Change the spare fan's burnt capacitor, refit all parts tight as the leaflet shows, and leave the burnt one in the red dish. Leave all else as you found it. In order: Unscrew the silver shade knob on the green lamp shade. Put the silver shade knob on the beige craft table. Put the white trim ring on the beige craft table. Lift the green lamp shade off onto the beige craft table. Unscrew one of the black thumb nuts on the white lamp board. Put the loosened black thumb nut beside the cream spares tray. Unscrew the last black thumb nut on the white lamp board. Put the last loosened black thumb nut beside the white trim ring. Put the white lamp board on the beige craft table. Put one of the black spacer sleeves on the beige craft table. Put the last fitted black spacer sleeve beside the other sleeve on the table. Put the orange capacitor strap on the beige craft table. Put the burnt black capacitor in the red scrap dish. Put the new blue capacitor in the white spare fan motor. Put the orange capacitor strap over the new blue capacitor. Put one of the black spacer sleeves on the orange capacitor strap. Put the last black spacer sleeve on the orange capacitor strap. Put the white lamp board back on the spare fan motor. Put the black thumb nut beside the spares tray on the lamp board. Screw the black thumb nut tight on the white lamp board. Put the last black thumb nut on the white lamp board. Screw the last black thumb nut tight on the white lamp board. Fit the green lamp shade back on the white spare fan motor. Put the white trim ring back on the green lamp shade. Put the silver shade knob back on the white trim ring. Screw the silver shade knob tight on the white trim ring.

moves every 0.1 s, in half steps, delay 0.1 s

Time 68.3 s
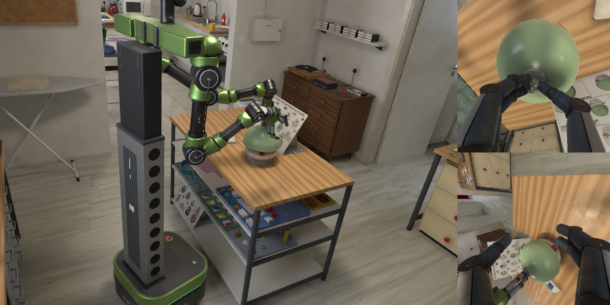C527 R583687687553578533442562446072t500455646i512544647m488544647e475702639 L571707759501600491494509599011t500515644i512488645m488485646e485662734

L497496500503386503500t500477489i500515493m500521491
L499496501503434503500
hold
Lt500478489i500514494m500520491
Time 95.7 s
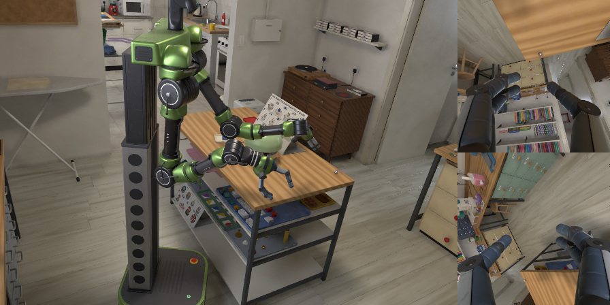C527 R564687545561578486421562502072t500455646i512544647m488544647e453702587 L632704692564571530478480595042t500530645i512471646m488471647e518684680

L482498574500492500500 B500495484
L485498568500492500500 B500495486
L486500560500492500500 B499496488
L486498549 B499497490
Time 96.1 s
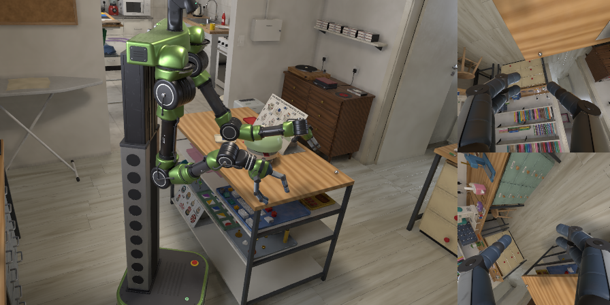C527 R559687537560578483421562506072t500455646i512544647m488544647e450702585 L633704693564571530478480595042t500530645i512471646m488471647e518686678

L488498541502494500500 B499497492
L490498533 B500498494
L493498524 B500499496
L497500514500498500500
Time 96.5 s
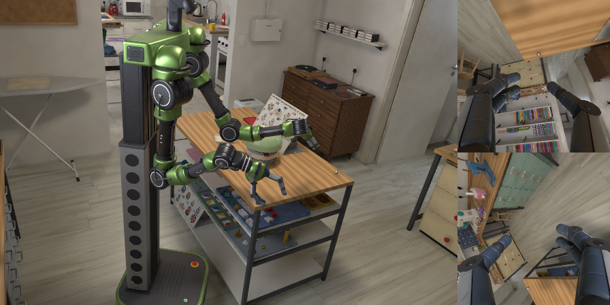C527 R556687533560578482422562508072t500455646i512544647m488544647e448702583 L632704694564571531477479595042t500530645i512471646m488471647e518687678

B500500499
L494500506 B501500497
L491498513 B501499495
L487498521500498500500 B501499494
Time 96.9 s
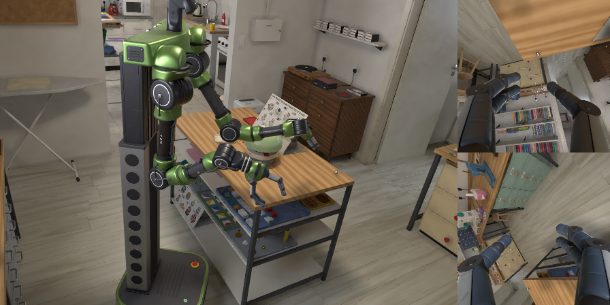C527 R555687532559578481422562509072t500455646i512544647m488544647e448702583 L632704694564571531477479595042t500530645i512471646m488471647e518687678

L486498529500496500500 B502499492
L481498538500494500500 B503498490
L480498546500494500500 B503498488
L477498552500492500500 B503498486
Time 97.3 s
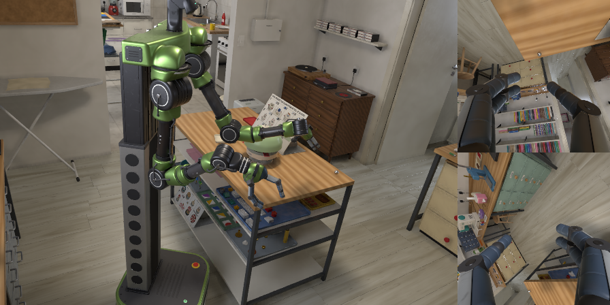C527 R554687529559578480422562510072t500455646i512544647m488544647e448702582 L633704693564571530478479595042t500530645i512471646m488471647e518688677

L472498559500492500500 B503498484
L469498566500490500500 B504497483
L465498573500490500500 B504497481
L464498576500490500500 B505497480
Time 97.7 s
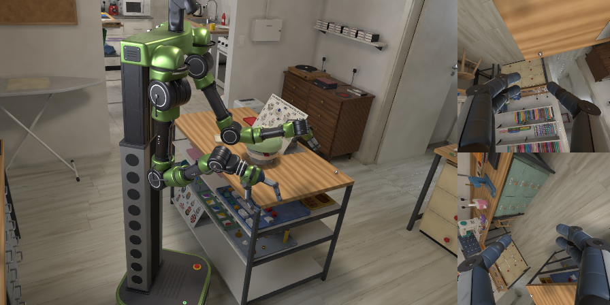C527 R550687523558578477422562514072t500455646i512544647m488544647e447702581 L633704692564571530478480595042t500530645i512471646m488471647e519690675

L462500581500488500500 B505497479
L462498586500488500500 B505496478
L460500591500488500500 B505496477
L458498592502488500500 B505496477
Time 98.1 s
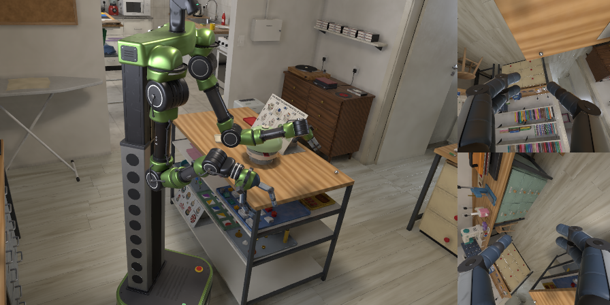C527 R545687515556578474423562519072t500455646i512544647m488544647e445702579 L633704691564571530478480595042t500530645i512471646m488471647e520693673

L455498594502486500500 B505496476
L456498597502486500500 B505496475
L455498598500486500500 B506496475
L455500598500486500500 B506496476
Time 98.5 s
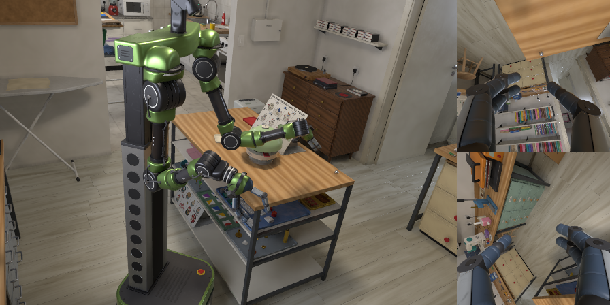C527 R538687506555578470425562524072t500455646i512544647m488544647e443702577 L633704691564571530478479595042t500530645i512471646m488471647e520695670

L456498597500486500500 B506496476
L455500596500486500500 B505497476
L456498595500486500500 B505497476
L457498592500488500500 B505496477
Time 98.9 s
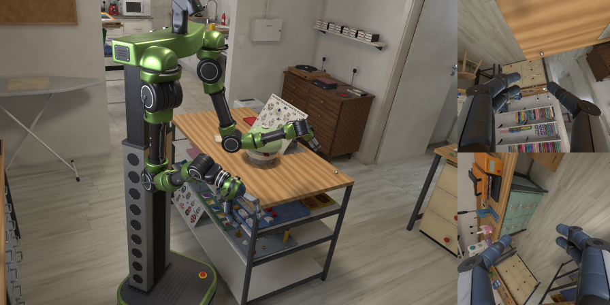C527 R531687497552578466427562530072t500455646i512544647m488544647e441702575 L634704691564571530478480595042t500530645i512471646m488471647e520697667

L459498588502488499500 B505496478
L463498584502488499500 B505497479
L464498580502488499500 B504497481
L467498575500490500500 B504497482
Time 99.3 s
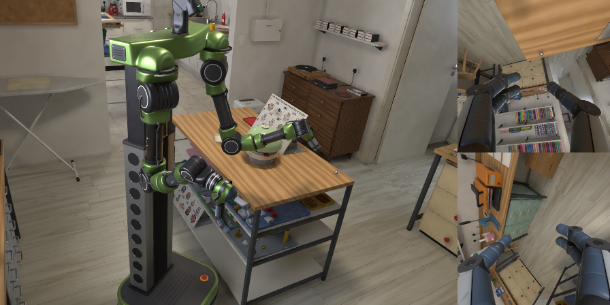C527 R523687490550578462429562534072t500455646i512544647m488544647e439702574 L633704691564571530479479595042t500530645i512471646m488471647e520698664

L468500570500490500500 B504497483
L470498563500492500500 B504498485
L474498557500492500500 B503498487
L477498552500492500500 B502498488
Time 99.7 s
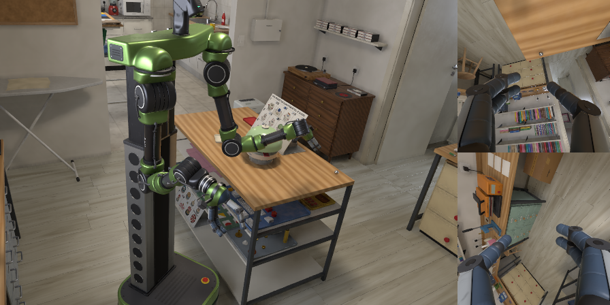C527 R517687485548578460431562538072t500455646i512544647m488544647e437702573 L633704691564571530478479595042t500530645i512471646m488471647e520699661

L480498544 B502498490
L483498536 B502499492
L487498527500496500500 B502500494
L490500519 B501500496
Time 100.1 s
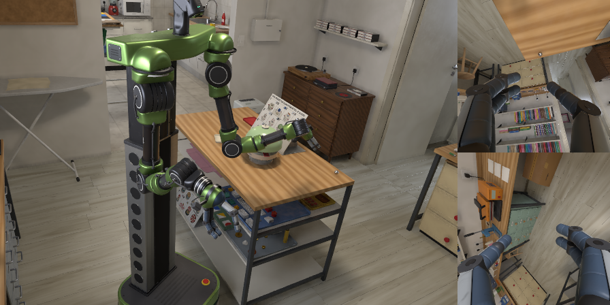C527 R513687482547578459432562540072t500455646i512544647m488544647e436702572 L633704692564571530478480595042t500530645i512471646m488471647e520700660

L492500515
L492500514500498500500 B500500499
L490498515 B501500498
L487498518502496499500 B502500495
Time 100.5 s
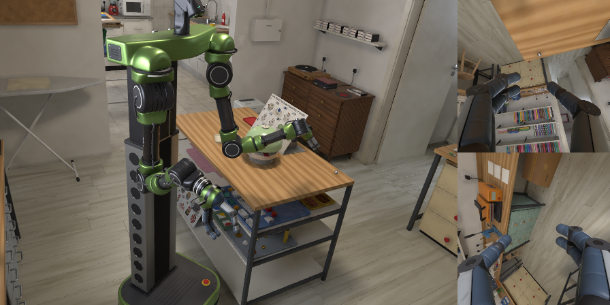C527 R513687481546578458432562540072t500455646i512544647m488544647e436702572 L632704694564571530477480595042t500530645i512471646m488471647e520700659

L485498522 B502501493
L481498527500494500500 B503502491
L474498535500494500500 B504502490
L468498541500494500500 B504502488
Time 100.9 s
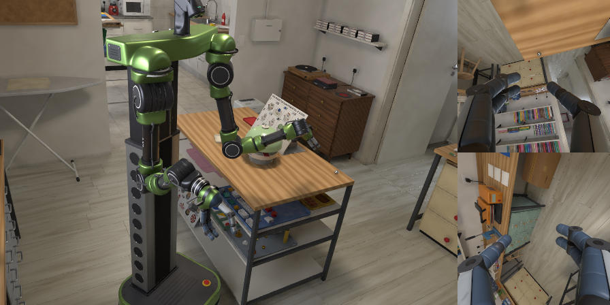C527 R511687480545578457433562542072t500455646i512544647m488544647e436702572 L633704693564571531477479595042t500530645i512471646m488471647e521700659

L464500546500492500500 B505502486
L461498551499492498500 B506502484
L457498557499490498500 B506503482
L454500562500490500500 B506503481
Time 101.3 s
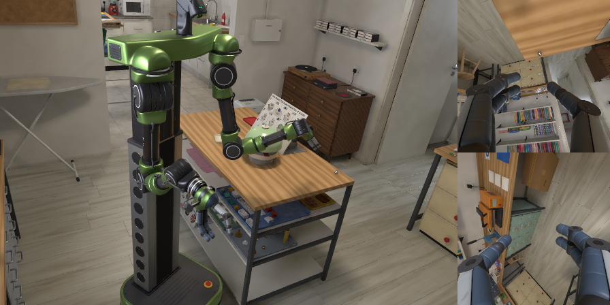C527 R507687477544578455435562544072t500455646i512544647m488544647e436702572 L633704693564571530478480595042t500530645i512471646m488471647e521701656

L449498569500488500500 B507503480
L446498574500488500500 B508503479
L445498575500488500500 B508504478
L443498578502488499500 B508504477
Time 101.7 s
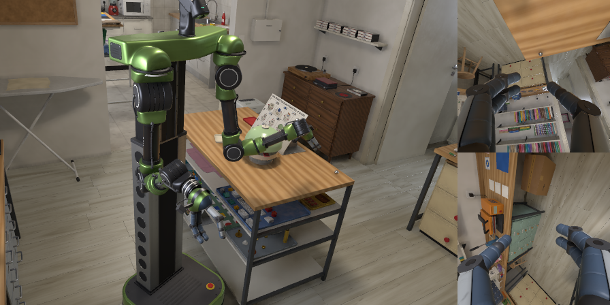C527 R502687474541578453438562548072t500455646i512544647m488544647e437702573 L633704692564571530478480595042t500530645i512471646m488471647e522701653

L441500581502488499500 B508504476
L438498583500486500500 B508503476
L438498583500486500500 B508503475
L437498583500486500500 B509504475
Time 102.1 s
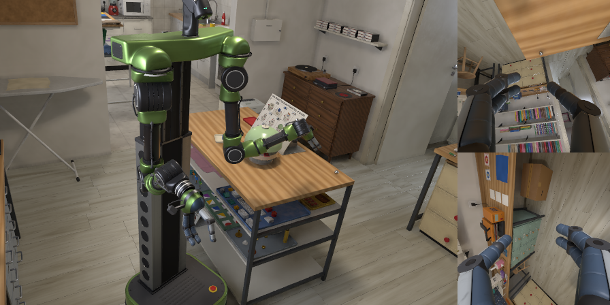C527 R495687470538578450441562552072t500455646i512544647m488544647e437702574 L634704692565570529478480596042t500530645i512471646m488471647e522702649

L438498585501486502500 B509504475
L440500586501486501500 B509504476
L440500583500486500500 B508504477
L439498581501486499500 B508504477
